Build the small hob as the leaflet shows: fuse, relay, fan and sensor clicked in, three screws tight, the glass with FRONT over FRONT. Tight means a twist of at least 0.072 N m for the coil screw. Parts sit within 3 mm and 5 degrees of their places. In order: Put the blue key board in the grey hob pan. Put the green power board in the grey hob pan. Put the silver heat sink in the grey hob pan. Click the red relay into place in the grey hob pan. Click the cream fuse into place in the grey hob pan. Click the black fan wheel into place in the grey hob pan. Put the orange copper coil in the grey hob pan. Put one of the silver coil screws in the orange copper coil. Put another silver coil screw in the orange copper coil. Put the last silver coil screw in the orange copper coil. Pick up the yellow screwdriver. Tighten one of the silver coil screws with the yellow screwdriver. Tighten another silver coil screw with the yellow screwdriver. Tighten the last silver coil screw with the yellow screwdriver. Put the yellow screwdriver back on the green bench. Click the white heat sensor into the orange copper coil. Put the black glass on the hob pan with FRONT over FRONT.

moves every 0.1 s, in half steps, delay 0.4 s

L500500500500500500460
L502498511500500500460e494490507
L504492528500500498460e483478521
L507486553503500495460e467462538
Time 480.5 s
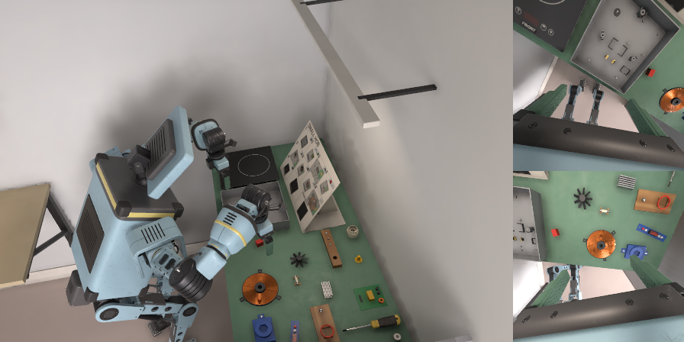C543 R480796476500600499548499413110e432763419 L441807566500600501548501412110e401786622

L510480578504500493460e450446551
L512472599504500493460e435434556
L515468612504500493472e430438553
L516466618504500491500e439460546
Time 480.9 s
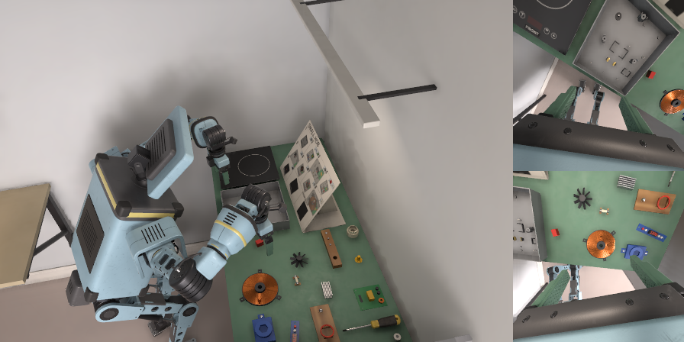C543 R480796476500600499548499413110e432763419 L441806572502600502548501412064e397781627

L516466618504500491500e452486543
L518466618506500491500e462500537
L518466618506500489500e465498531
L516468618506498489500e470498526
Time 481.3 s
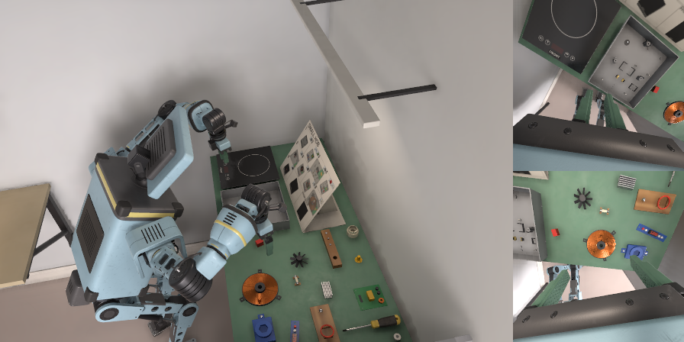C543 R480796476500600499548499413110e432763419 L444799595508600504548500412022e384770638

L516466618506498491500e471498520
L516468618506500491500e479496514
L516468616506500491500e484496509
L516470610506500491500e491494504
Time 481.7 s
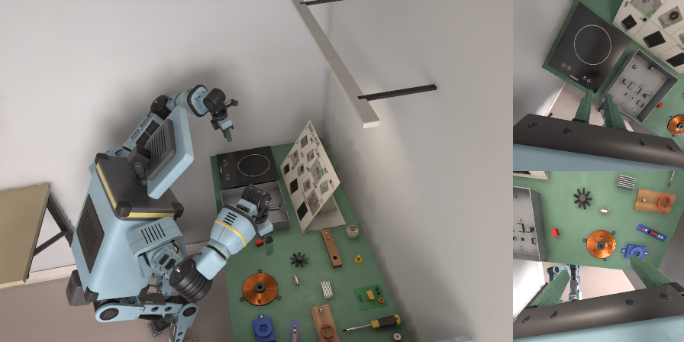C543 R480796476500600499548499413110e432763419 L448792621515599508548500413022e376769645

L516472599506500491500
L513476583504500493500
L511482564503500495500
L509486545503500495500
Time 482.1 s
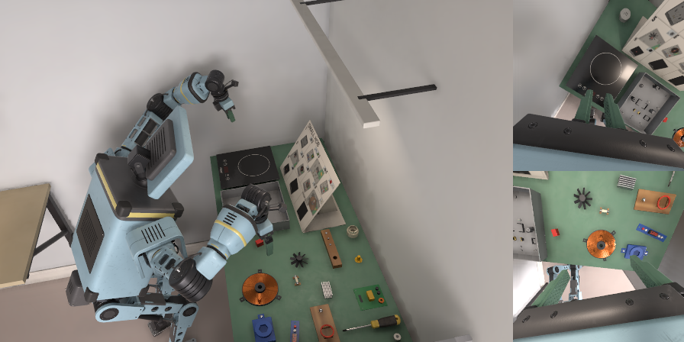C543 R480796476500600499549499413110e432763419 L451785646521597511548500412022e372768647

L506492528
L503496515
hold
hold
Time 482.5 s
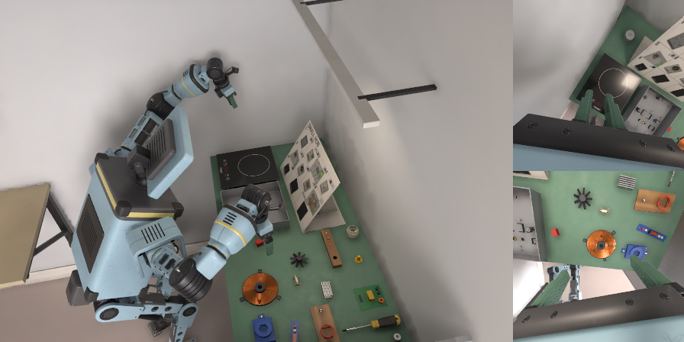C543 R480796476500600499548499413110e432763419 L453781661525596513548500412022e373767646

hold
hold
B501499500
B504496500
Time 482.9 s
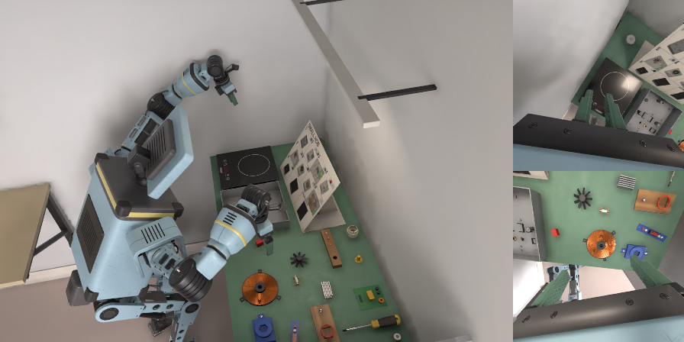C543 R480796476500600499548499413110e432763419 L453780663526596514548500412022e374767645

B510489499
B517481498
B523475497
B527470496
B530468496
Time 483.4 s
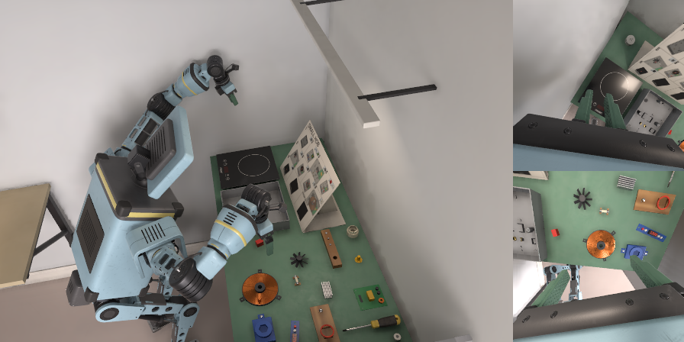C543 R481796475501600499548499413110e434763418 L454780663526596514548499412022e377767645

B530467497
B528469497
B525472497
B521477497
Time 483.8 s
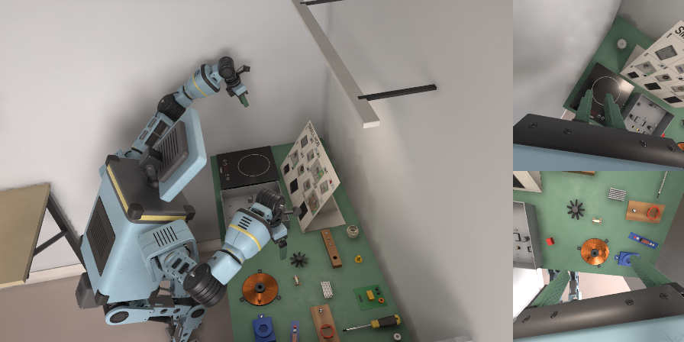C543 R496796469500600499548499412110e449763412 L471780657526596514547500412022e394767639

B515483498
B509491499
hold
hold
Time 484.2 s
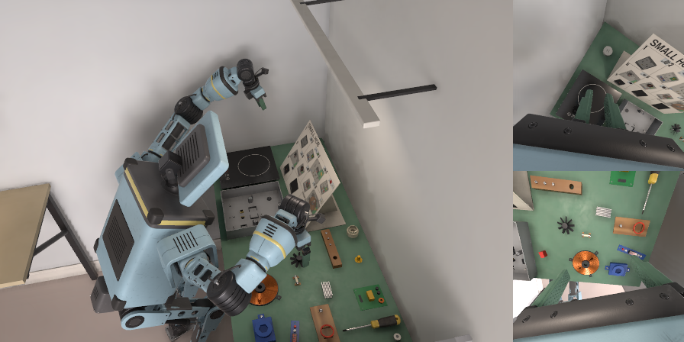C543 R512796462500600499547499412110e464763405 L489780649526596513547500412022e411767633

hold
hold
hold
hold
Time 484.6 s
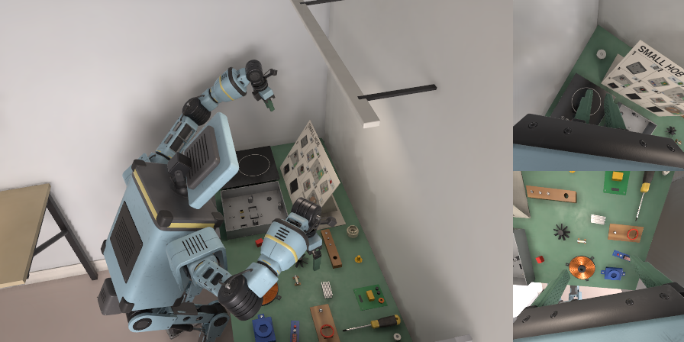C543 R517796460500600499547499411110e467763404 L494780648526596513546500411022e414767632

hold
E501500
E514505
E537512
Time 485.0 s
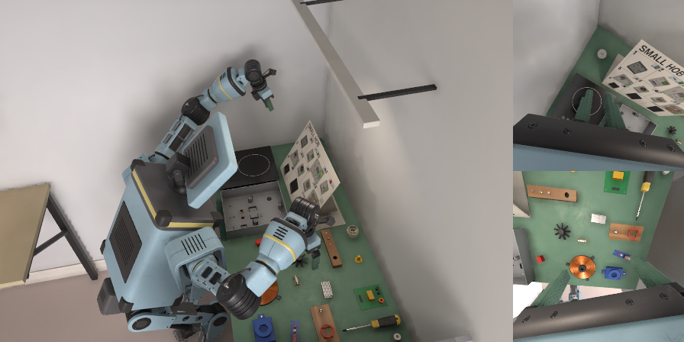C543 R516796460500600499547499411110e467763404 L493780648526596513546500411022e414767632

E555517
E555517
E537512
hold
hold
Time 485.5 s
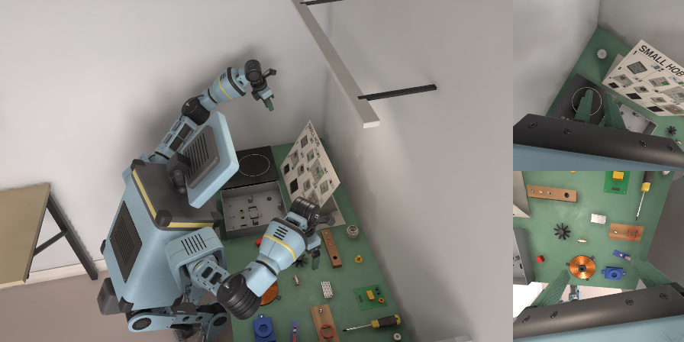C543 R516796460500600499547499411110e467763404 L493780648526596513546500411022e414767632

hold
hold
hold
hold
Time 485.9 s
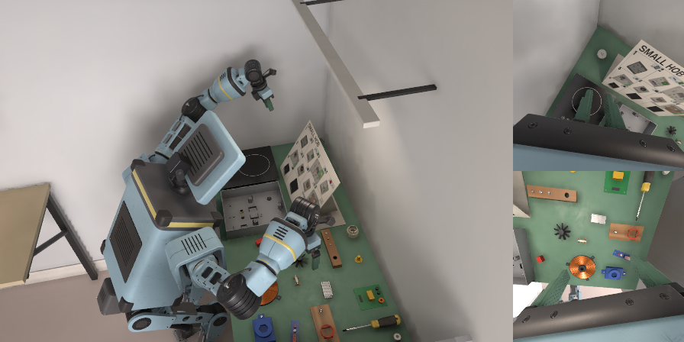C543 R516796460500600499547499411110e467763404 L493780648526596513546500411022e414767632

hold
R499500497
R499502493500504500500
R497506488498506499500
R495508482498508499500e487504490
R493510477498512499500e483504485
R491512472498514499500e482508483
R490516469498516499500e479512479
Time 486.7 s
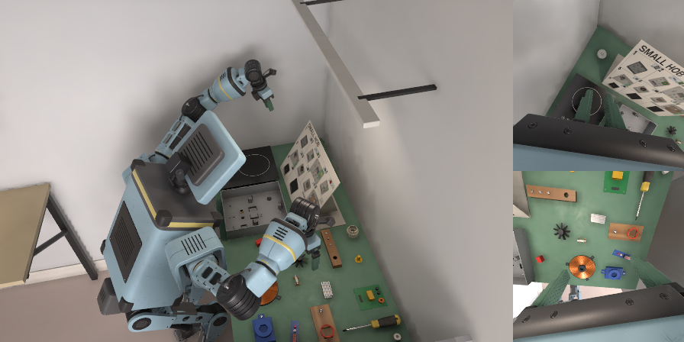C543 R516797459500600499545499411110e466764403 L493780648526596513546500411022e414767632

R489520466498518499500e480518477
R487522465498520499500e479522475
R487526467500520500500e479524475
R485530471500520500500e479528475
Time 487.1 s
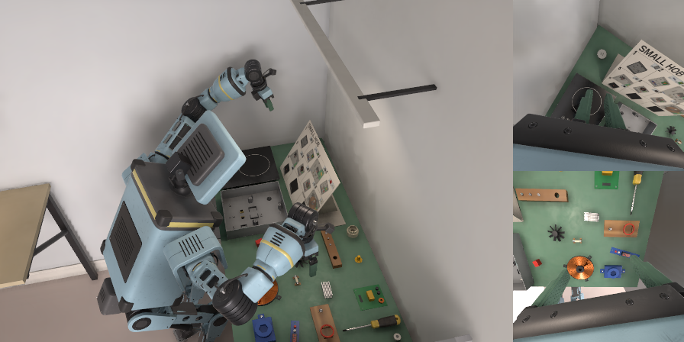C543 R514799453501600498536498407110e462766399 L493780648526596513546500411022e414767632

R484532473500520500500e480530477
R482536476500518500500
R482538481502518501500
R482538487501518503500e489534482
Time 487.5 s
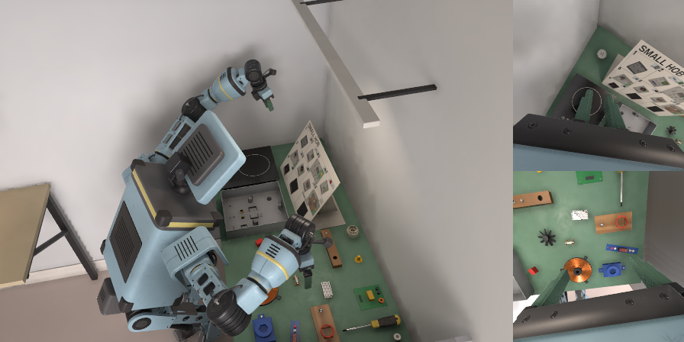C543 R512804446501600498522497402110e458771394 L493780648526596513546500411022e414767632

R482538492501516503500e494538484
R484538497501512503500e496538485
R486536502500512500500e499536488
R486534507500510500500e502534492
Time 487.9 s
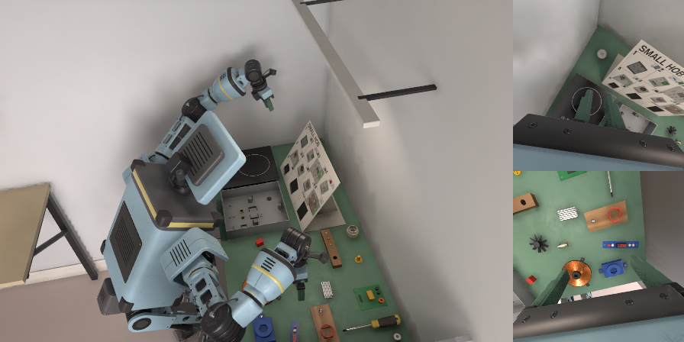C543 R508812441501600499507499400110e454779389 L493780648526596513546500411022e414767632

R487532509502508501500e502536492
R489528510502506501500e504530495
R489524510500506500500e504528495
R490522511500506500500e507524499
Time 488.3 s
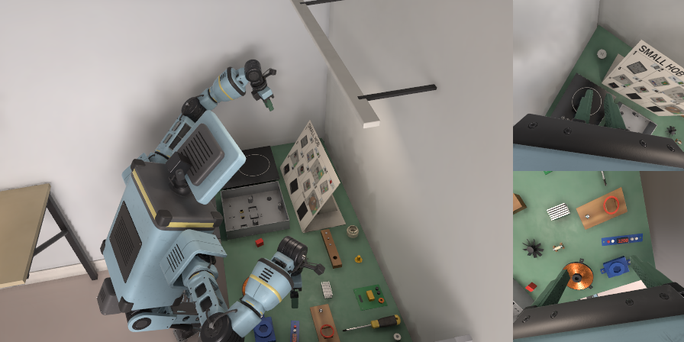C543 R504821440500600499497499400110e454787387 L493780648526596513546500411022e414767632

R492518512500504500500e510518502
R493514510e506514501
R494510508500502500500e504512500
R497508507e504508500
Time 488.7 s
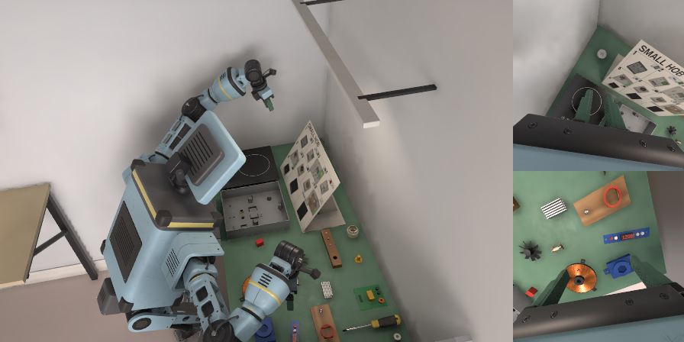C543 R502827442500600500492500400110e455793386 L493780648526596513546500411022e414767632

R497506505e505504503
hold
hold
hold
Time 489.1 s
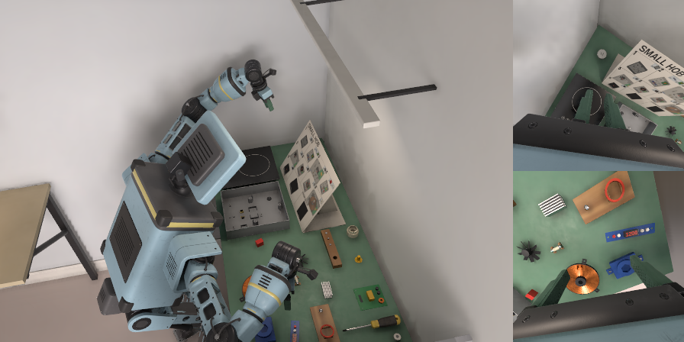C543 R501830444500600500490500401110e456796386 L493780648526596513546500411022e414767632

R502508486500500500460
R505520471500500500460
R507536452500500500460
R510546436500500500464
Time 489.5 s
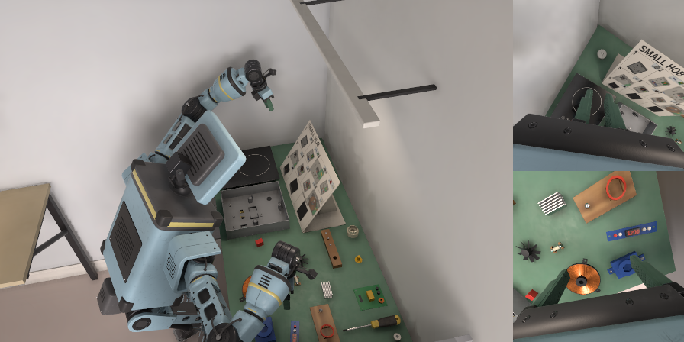C543 R500830445500600500490500401110e456796386 L493780648526596513546500411022e414767632

R513554424e442484486
R514558423e450488490
R511558433e463490494
R507556448e477492498
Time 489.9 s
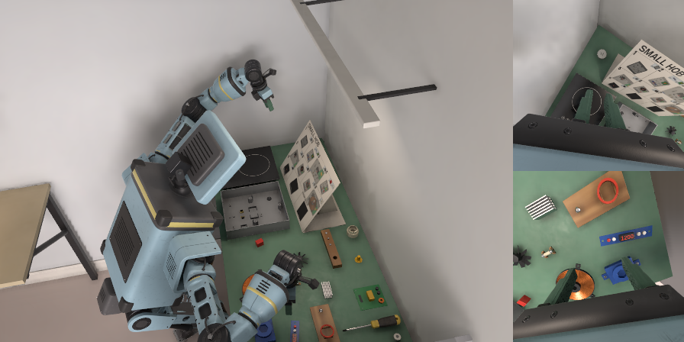C543 R502837435499600500490500401067e447792383 L493780648526596513546500411022e414767632

R504552467e487496499
R503546484e496502498
R501534494
R500522500
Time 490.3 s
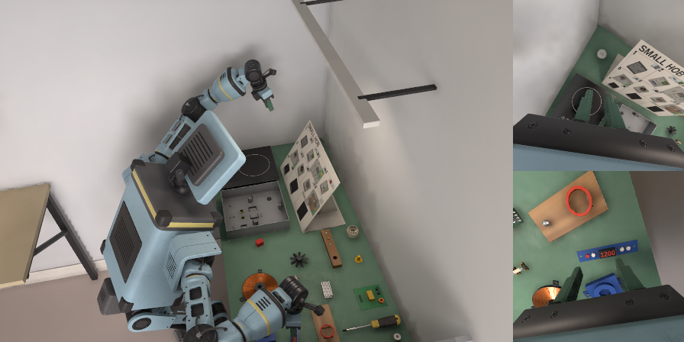C543 R504850421499600500490500401060e439790382 L493780648526596513546500411022e414767632

hold
R500502500
hold
R500500500
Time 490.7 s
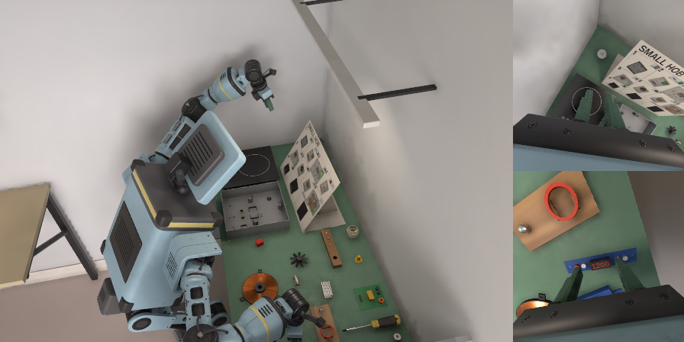C543 R504858418500600500490500401060e439790382 L493780648526596513546500411022e414767632

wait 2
R497510497500502500494
R497520492500504500500
R496520494
R499516497
hold
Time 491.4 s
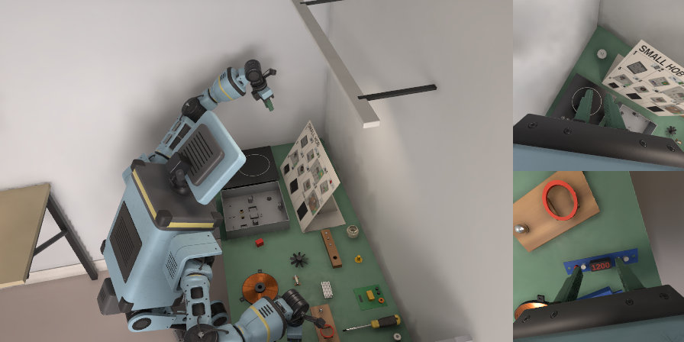C543 R504858418500600500490500401060e439790382 L493780648526596513546500411022e414767632

hold
R502502501500500500460
R500502500500500500460
R500502500500500500460
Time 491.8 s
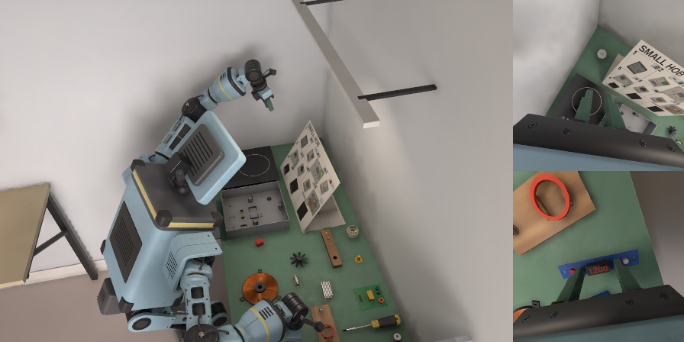C543 R504862417500600500488500401054e439790382 L493780648526596513546500411022e414767632

R500502500500500500461
R500500500
R500488500
R500474500
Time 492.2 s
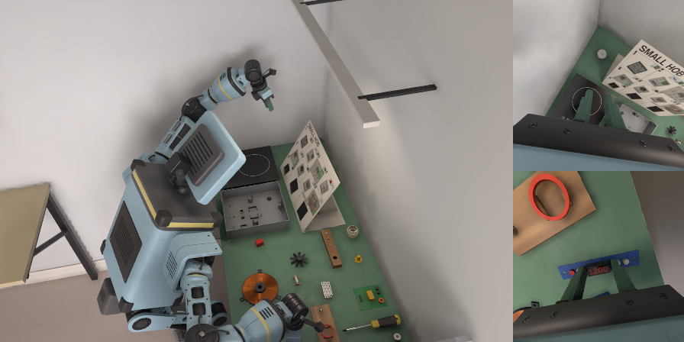C543 R504862417500600500488500401039e439790382 L493780648526596513546500411022e414767632

R500460500
R502454501
R500462500e495506497
R500476500e495504497
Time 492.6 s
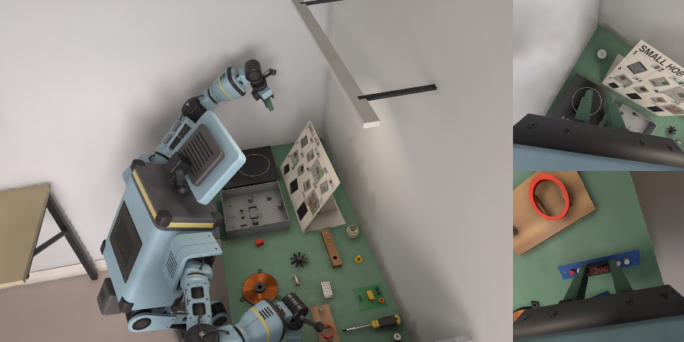C543 R504860417500600500488500401039e438789382 L494780648526596513546500411022e414767632

R500488500e498500499
hold
hold
hold
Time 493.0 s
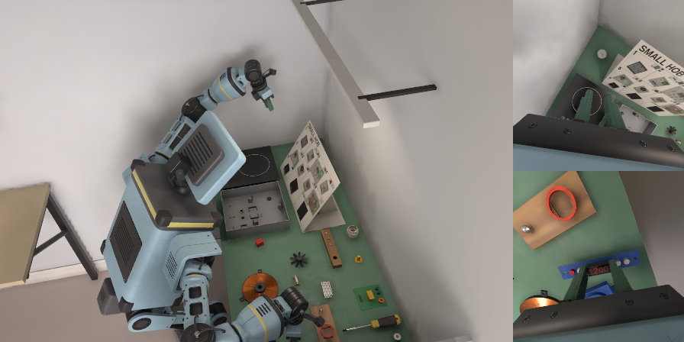C543 R504852417500600500488500401039e437789382 L493780648526596513546500411022e414767632

hold
R499496517
R496488538500498500500
R493480563500496500500
R491476582500496500500
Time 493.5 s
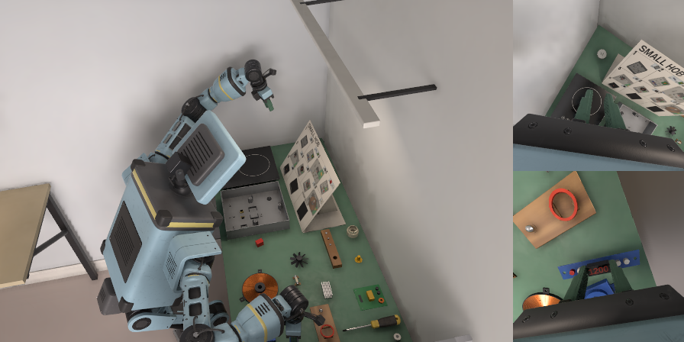C543 R504851417500600500488500401039e437789382 L493780648526596513546500411022e414767632

R489474594500496500500
R488474602502494501500
R487478604502494501500
R487484604500496500500
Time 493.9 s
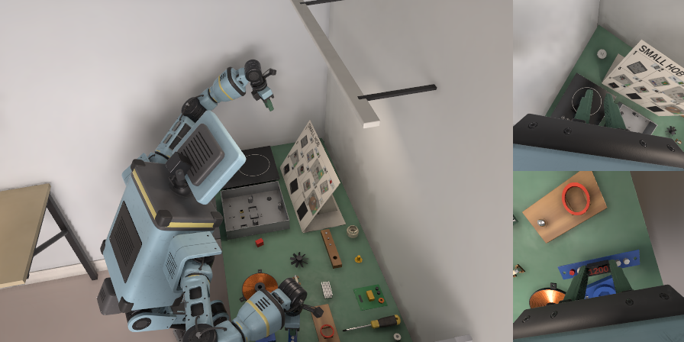C543 R503848427500600500490500401039e443791383 L493780648526596513546500411022e414767632

R488490607500496500500
R488496607502494501500
R486500606502494501500e605556573
R482500606500494500500e601546587
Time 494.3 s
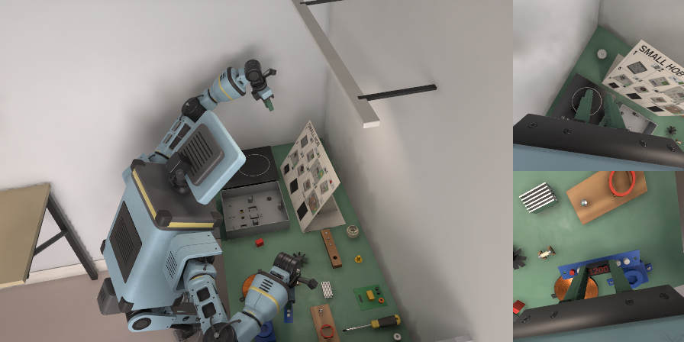C543 R500843449500600500494500400039e461798388 L493780648526596513546500411022e414767632

R475498605500494500500
R468500602500494500500e581520597
R461502599e568494596
R455502596502496501500e557476595
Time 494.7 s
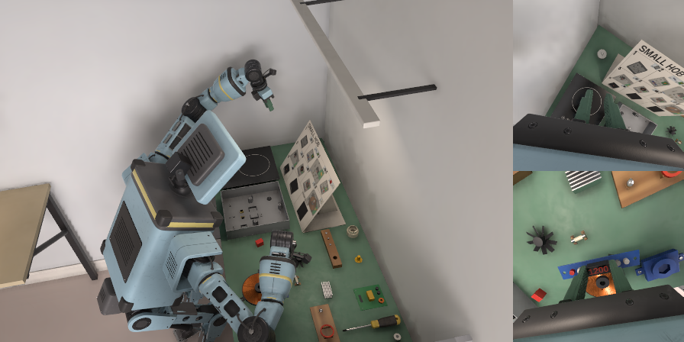C543 R498842473500600500497500400039e484810404 L494780648526596513546500411022e414767632

R448502593502494501500e549472598
R443502590500494500500e544474604
R439502589500494500500e535476614
R438502586502494501500e525468607
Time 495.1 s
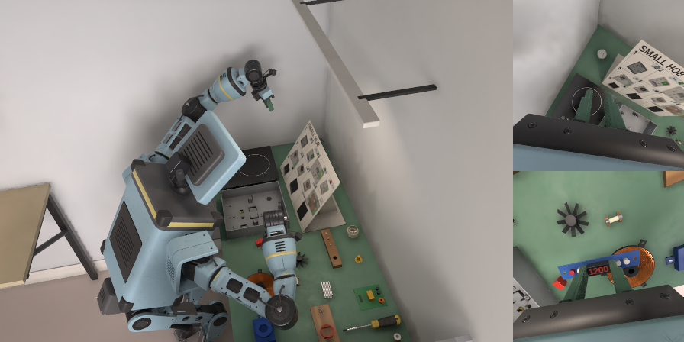C543 R490842495500600499501499400039e500810426 L494780648526596513546500411022e414767632

R438502586502494501500e517472611
R440504587502496501500e507484618
R438504586502496501500
R438502586502494501500
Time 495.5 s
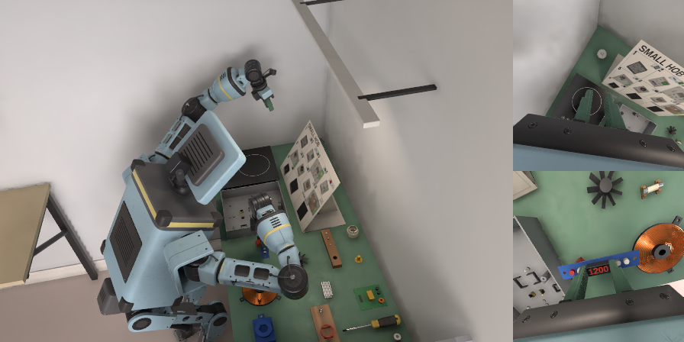C543 R478843515500600499506499400039e508804450 L493780648526596513546500411022e414767632

R438502586500494500500
R440502587501494498500
R442504583
R445504576502496501500
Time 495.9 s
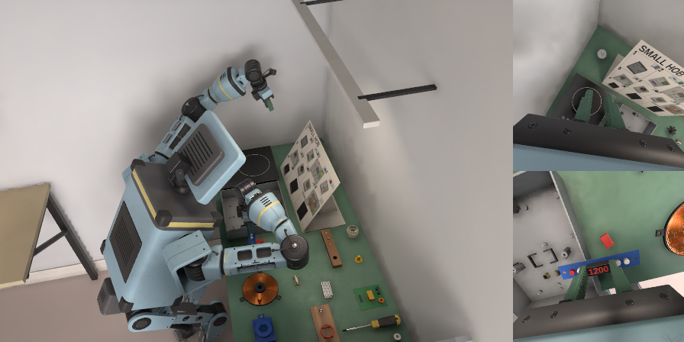C543 R465844534500600500509500400039e508801476 L493780648526596513546500411022e414767632

R455502563502496501500
R466500550502496501500e471490553
R476500533
R484500519
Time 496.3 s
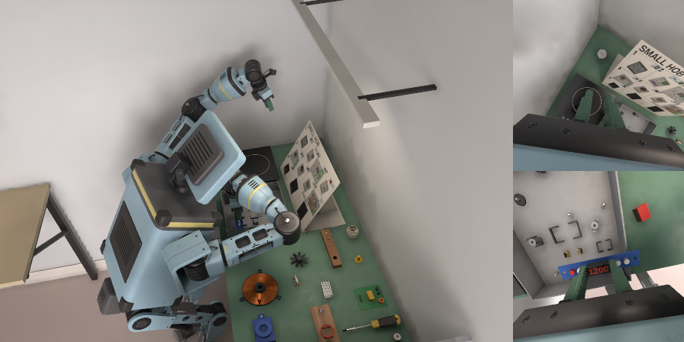C543 R452844552500600499513499401039e501800499 L493780648526596513546500411022e414767632

R494500508
hold
hold
hold
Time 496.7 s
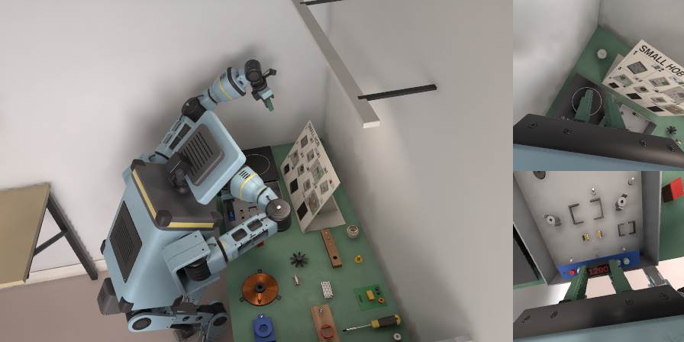C543 R445845562500600500515500401039e496799507 L493780648526596513546500411022e414767632

hold
R503518499
R505536498
R506544496
R505544498
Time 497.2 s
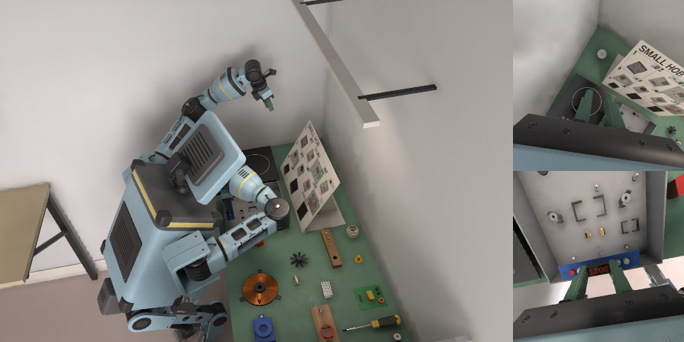C543 R444845563500600500515500401039e496799507 L493780648526596513546500411022e414767632

R504536500
R503526499
R501520498
R500520500
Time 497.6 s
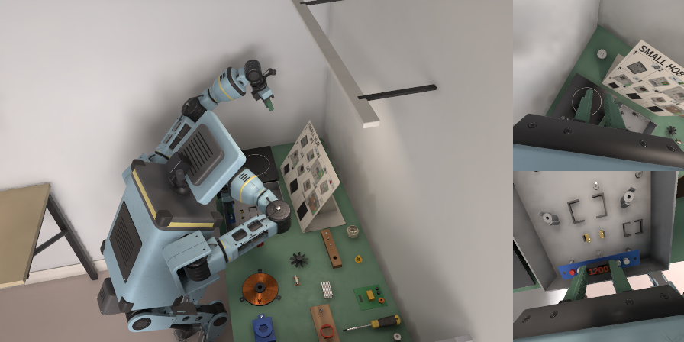C543 R446852562500600500515500401039e497804506 L494780648526596513546500411022e414767632

R500516500
R502512501
hold
hold
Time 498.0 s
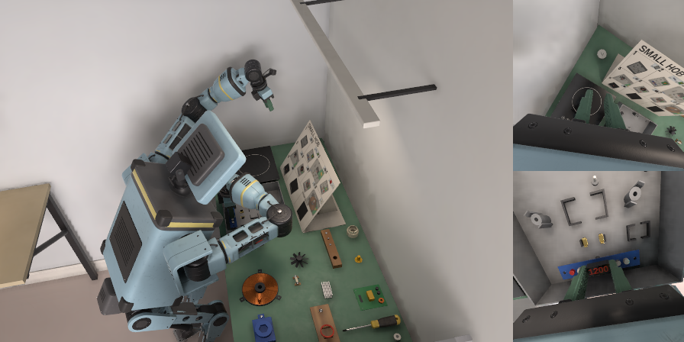C543 R446858562500600500515500401039e497807506 L493780648526596513546500411022e414767632

hold
hold
hold
R500504500501500498514
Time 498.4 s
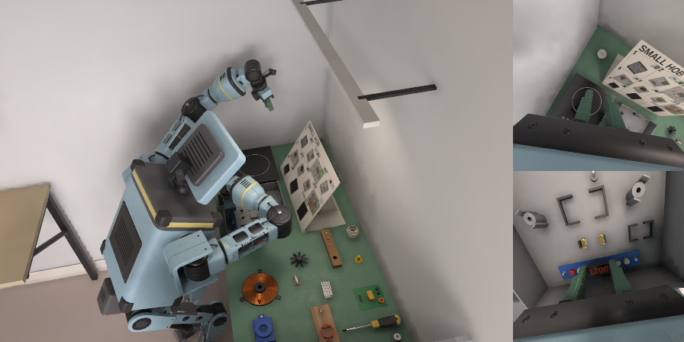C543 R446860562500600500515500401039e497808506 L493780648526596513546500411022e414767632

R500504500501500498512
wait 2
R502494501
R502476501
R503450497
R508430493
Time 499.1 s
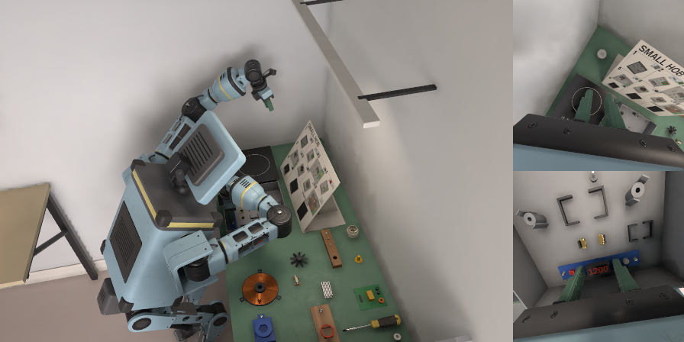C543 R446860562500600500514500401051e497808506 L493780648526596513546500411022e414767632

R521434479500500500505
R543454460e527472446
R561474445
R573490433
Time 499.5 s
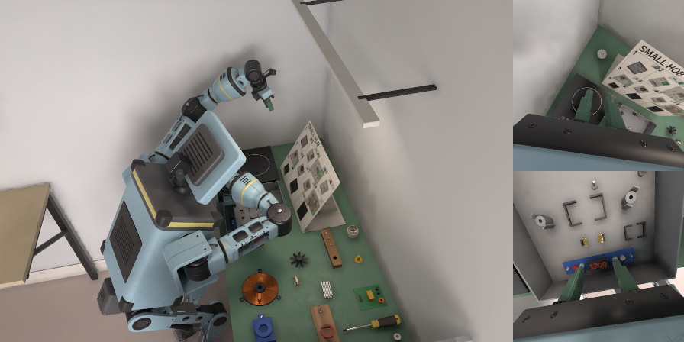C543 R447850561500600500515500401051e498803505 L493780648526596513546500411022e414767632

R578498426499498502500
R581500425
R582500423
R582500423
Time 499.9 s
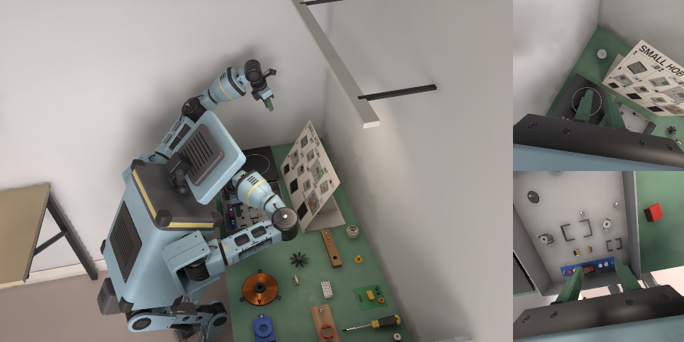C543 R459843550500600500515500401056e504800490 L493780648526596513546500411022e414767632

R581500425
R581500425498498499500e494500394
R583500426
R582500428
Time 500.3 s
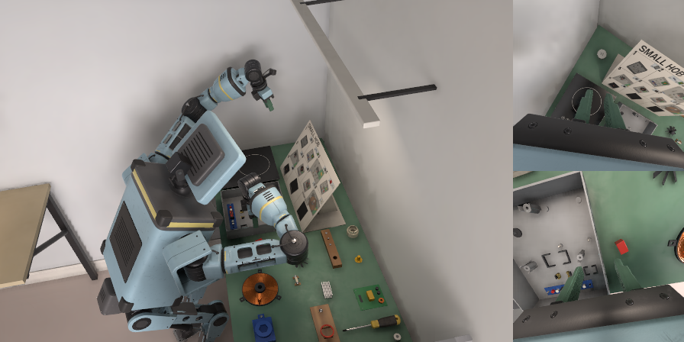C543 R477843533500600501515501401056e509803465 L493780648526596513546500411022e414767632

R584504429
R586502430
R587504430
R587506432499498497500
